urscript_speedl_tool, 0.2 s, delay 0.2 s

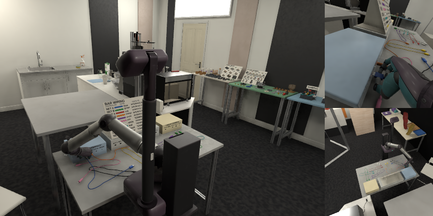R -521 864 1267, -21 90 38, 80 -7 60, 4, tips 18 33 106, 18 59 109, 6 45 63, -10 43 56, -22 42 51. Base. Camera 901, 1 34 94, 100 -4 0

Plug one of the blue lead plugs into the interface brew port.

speedl(in_tool([0.020, -0.003, 0.012, -0.02, -0.01, 0.07]), a=5)
rq_move(255)
set_thumb([0.000, 0.000, 0.000])
set_index([0.000, 0.000, 0.000])
set_middle([0.000, 0.000, 0.000])
set_ring([0.001, 0.005, 0.002])
set_little([0.000, 0.000, 0.000])
set_base([0.000, 0.000, 0.00])
